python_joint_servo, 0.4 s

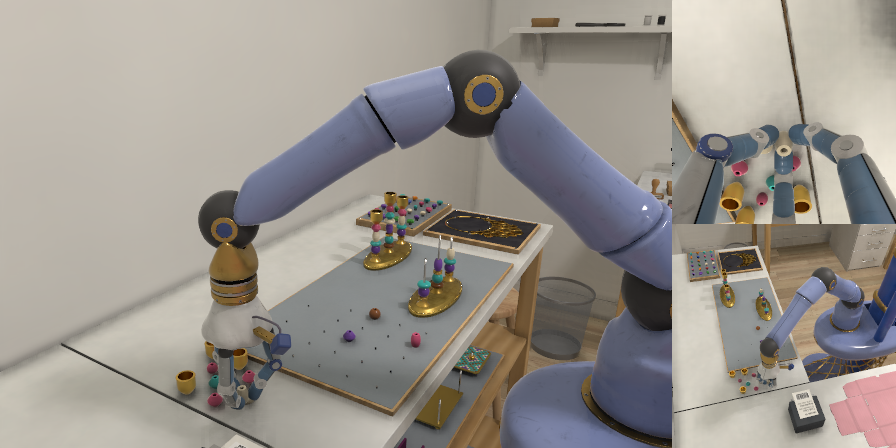R joints -23 42 8 83 -7 56 -15, 536 253 865, 0 -1 -100, 67 74 0, 12, tips 0 -14 146, 12 7 147, -12 7 147. Torso joints 480. Base. Camera 92 715 1330, 50 -80 -33, -85 -53 0
arm.servo_j([-0.394, 0.730, 0.147, 1.441, -0.124, 0.981, -0.265])
arm.gripper.move(0.012)
arm.move_thumb(0.000, -0.014, 0.146)
arm.move_index(0.012, 0.007, 0.147)
arm.move_middle(-0.012, 0.007, 0.147)
torso.move(0.480)
base.move(0.000, 0.000, 0.000)

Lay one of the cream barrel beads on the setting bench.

arm.servo_j([-0.396, 0.764, 0.143, 1.461, -0.129, 0.922, -0.261])
arm.gripper.move(0.000)
arm.move_thumb(0.000, -0.010, 0.145)
arm.move_index(0.007, 0.004, 0.144)
arm.move_middle(-0.008, 0.004, 0.144)
